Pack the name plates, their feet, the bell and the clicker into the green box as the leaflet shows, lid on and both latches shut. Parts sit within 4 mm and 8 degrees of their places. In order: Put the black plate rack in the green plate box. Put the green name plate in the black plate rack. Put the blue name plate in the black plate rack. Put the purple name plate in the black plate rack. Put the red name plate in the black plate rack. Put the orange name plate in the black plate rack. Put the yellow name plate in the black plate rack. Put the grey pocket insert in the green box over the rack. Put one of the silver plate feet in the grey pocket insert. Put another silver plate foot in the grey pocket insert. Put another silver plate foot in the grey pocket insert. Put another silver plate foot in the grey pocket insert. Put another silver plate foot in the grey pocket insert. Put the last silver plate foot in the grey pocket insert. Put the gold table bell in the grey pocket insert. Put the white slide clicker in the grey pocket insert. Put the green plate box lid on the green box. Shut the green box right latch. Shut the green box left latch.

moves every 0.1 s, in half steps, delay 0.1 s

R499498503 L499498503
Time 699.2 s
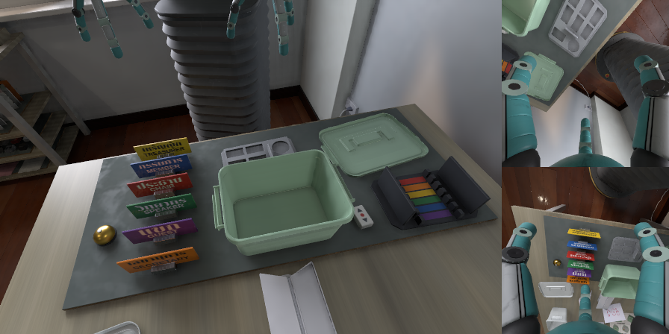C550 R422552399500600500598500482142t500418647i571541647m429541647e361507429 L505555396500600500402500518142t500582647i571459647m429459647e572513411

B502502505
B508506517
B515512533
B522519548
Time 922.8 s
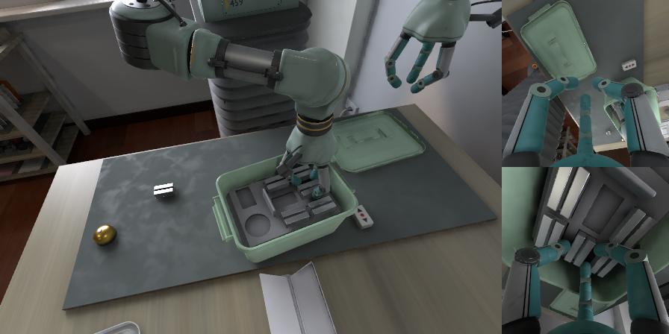C550 R524609336504600494465507594036t500466647i520512645m482511646e455537361 L574571368500600500536500407023t500520646i517490646m483490646e616532421

Rt500498500i495500501
Ri494500501
Ri494500501
hold
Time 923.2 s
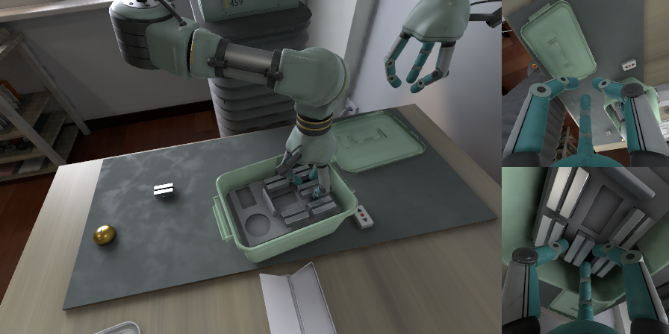C550 R524609336504600494465507593034t500463647i516510646m483510646e455537361 L574571368500600500536500407023t500520646i517490646m483490646e616532421

R497494503i499502500
R497486503i503503499
R497474503i505502499
R497460503i506501499
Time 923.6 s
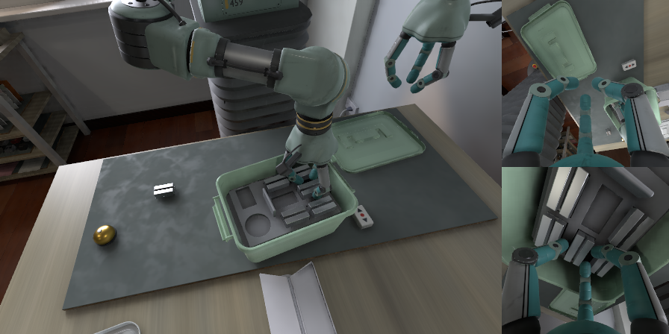C550 R524608337504600494465507594034t500463647i515511646m483510646e455537361 L574571368500600500536500407023t500520646i517490646m483490646e616532421

R495444504i504500500
R493426504t500499500i501499501
R480420508m499501500
R456424514500502500500t500499499i499499501
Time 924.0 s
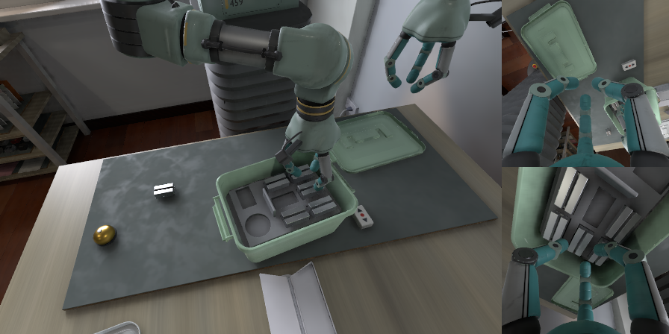C550 R523600337504600494465507594037t500463647i520511646m483510646e454532361 L574571368500600500536500407023t500520646i517490646m483490646e616532421

R426444519503504501500
R401468524504506501500
R382488524504508501500
R372500525504508501500
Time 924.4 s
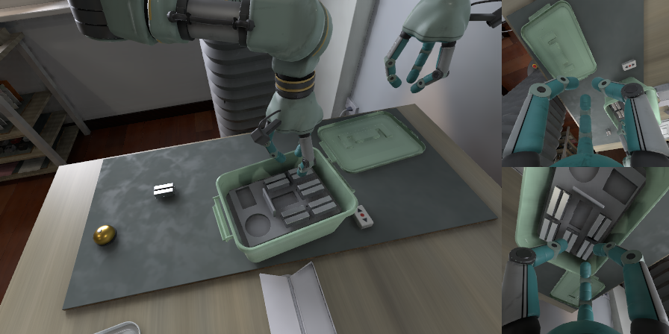C550 R512592339503600494467507594037t500462646i519511646m482511646e445525360 L574571368500600500536500407023t500520646i517490646m483490646e616532421

R365506525503508503500
R363508525503508503500
R361508524505508503500
R361508524505508503500
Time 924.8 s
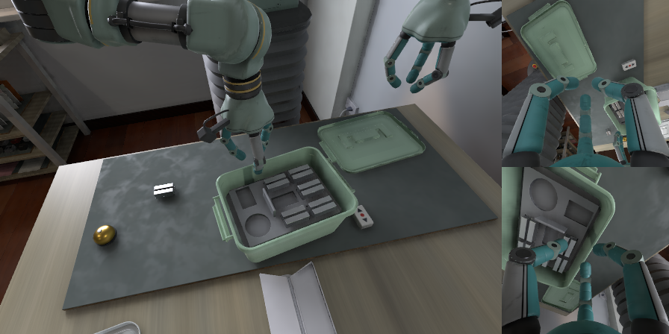C550 R492593342502600496471505596037t500462646i519511646m482511646e425525362 L574571368500600500536500407023t500520646i517490646m483490646e616532421

R363506524504508501500
R363506525503508501500
R366504527503508501500
R368504528503508503500
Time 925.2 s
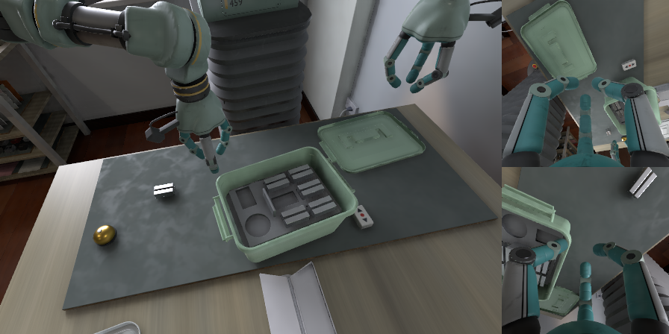C550 R470594345502600497476503597037t500462646i519511646m482511646e405525367 L574571368500600500536500407023t500520646i517490646m483490646e616532421

R371510529505508503500
R375522528505508503500
R382540526
R396564524
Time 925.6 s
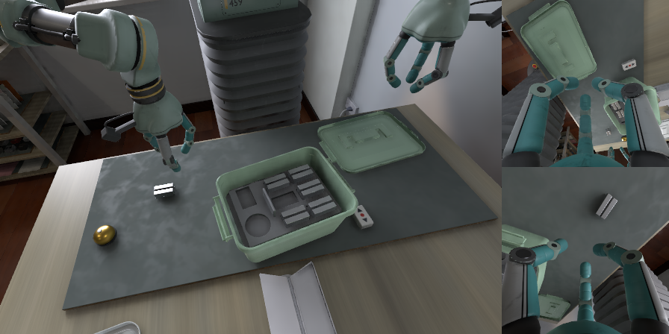C550 R449596349501600499480501598037t500462646i519511646m482511646e387526377 L574571368500600500536500407023t500520646i517490646m483490646e616532421

R416578520
R438582515
R459578510
R477572507
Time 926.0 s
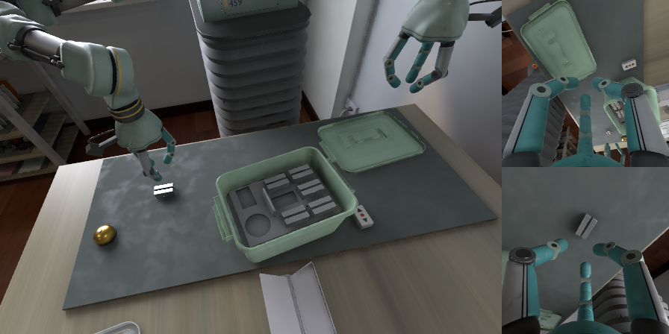C550 R436608352500600500481500598037t500462646i519511646m482511646e377532385 L574571368500600500536500407023t500520646i517490646m483490646e616532421

R489564505
R497550503
R499532503
R501516502
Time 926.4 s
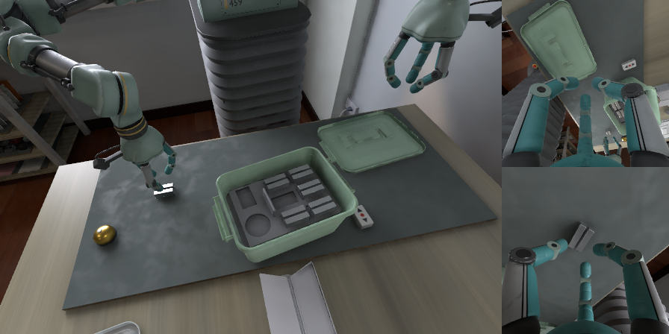C550 R434619352500600500481500598037t500462646i519511646m482511646e376537386 L574571368500600500536500407023t500520646i517490646m483490646e616532421

hold
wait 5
R503496501
hold
hold
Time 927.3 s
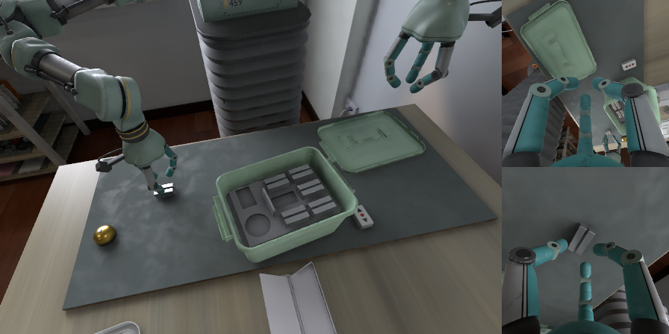C550 R434620352500600500481500598037t500462646i519511646m482511646e376538386 L574571368500600500536500407023t500520646i517490646m483490646e616532421

R501502502
R501508504
R501514504
R501516504500502500500
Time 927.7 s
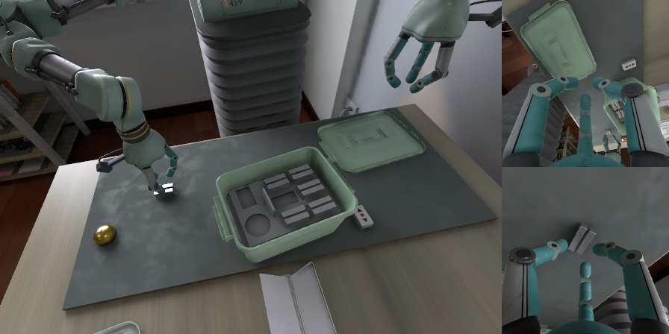C550 R434621352500600500481500598037t500462646i519511646m482511646e376539386 L574571368500600500536500407023t500520646i517490646m483490646e616532421

R499516504
R499516504
R499516504
R501516504
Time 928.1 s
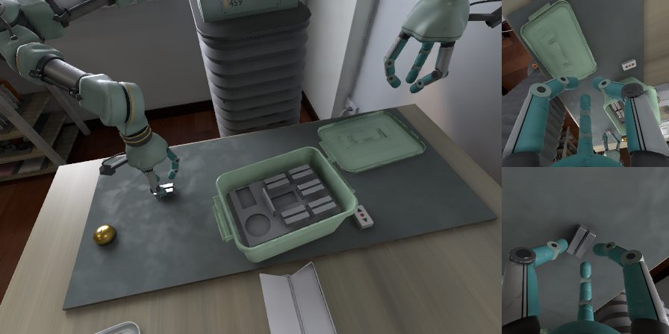C550 R434624352500600500481500598037t500462646i519511646m482511646e377540385 L574571368500600500536500407023t500520646i517490646m483490646e616532421

R501516504
R501516504
hold
R501504502
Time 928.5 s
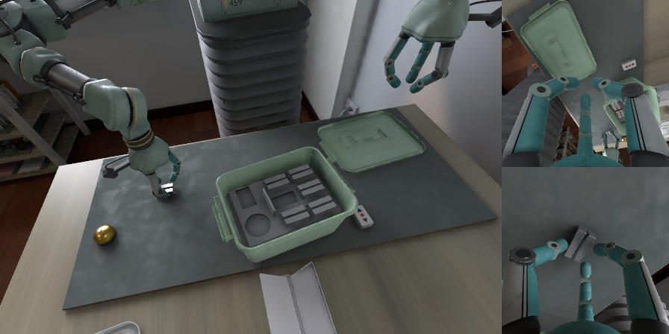C550 R434627353500600500482500598037t500462646i519511646m482511646e377542385 L574571368500600500536500407023t500520646i517490646m483490646e616532421

hold
hold
Rt500508500i495497500m505497500
hold
Rt500506500
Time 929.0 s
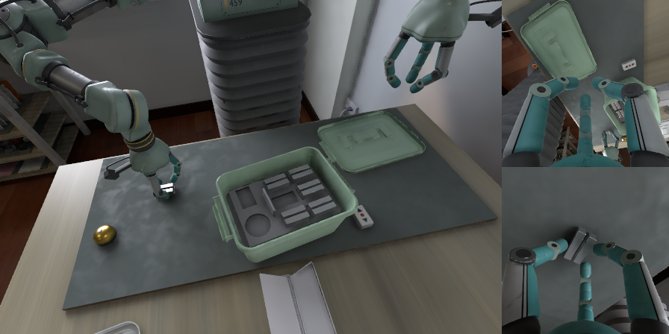C550 R434628353500600500482500598036t500464646i518510646m482510646e377542385 L574571368500600500536500407023t500520646i517490646m483490646e616532421

Rt500505500i497498500m503498500
Rt500507500i496497500m504496500
Rt500508499i495497500m505495499
Rt500510498i494496499m505494498
Rt500510497i495495498m505493497
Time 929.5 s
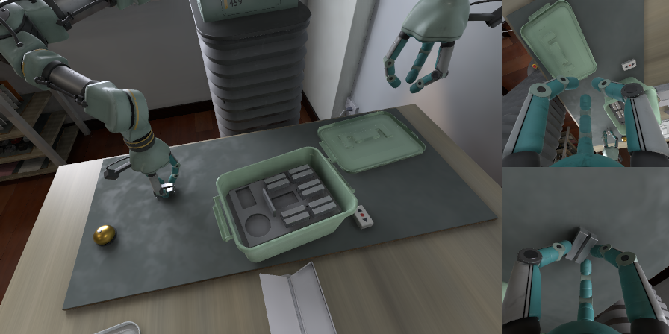C550 R434627353500600500482500598026t500469648i514509648m487509648e377542385 L574571368500600500536500407023t500520646i517490646m483490646e616532421

Rt500510496i496494497m503493497
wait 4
R501496502
R501494502
R499490503
R499484503
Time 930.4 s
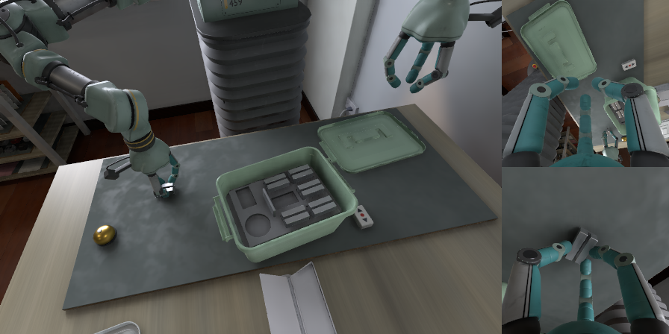C550 R434627353500600500482500598024t500469647i511508647m487508647e377542385 L574571368500600500536500407023t500520646i517490646m483490646e616532421

R499472503
R501456502
R503440501
R504428501
